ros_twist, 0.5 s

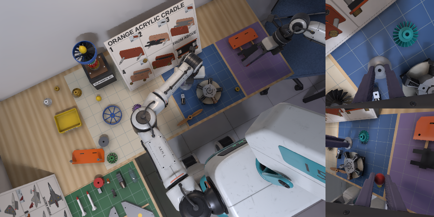R 419 -273 126, -1 50 -87, 1 -87 -50, 25. L 483 -2 23, 0 0 -100, -41 -91 0, 25. Base. Camera 228 259 1124, 17 -9 -98, -45 -89 0

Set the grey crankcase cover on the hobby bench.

right_twist: {linear: {x: 0.000, y: 0.000, z: 0.000}, angular: {x: 0.00, y: 0.00, z: 0.00}}
right_gripper: {position: 0.000}
left_twist: {linear: {x: 0.000, y: 0.000, z: 0.002}, angular: {x: 0.00, y: 0.00, z: 0.00}}
left_gripper: {position: 0.036}
cmd_vel: {linear: {x: 0.000, y: 0.000}, angular: {z: 0.000}}
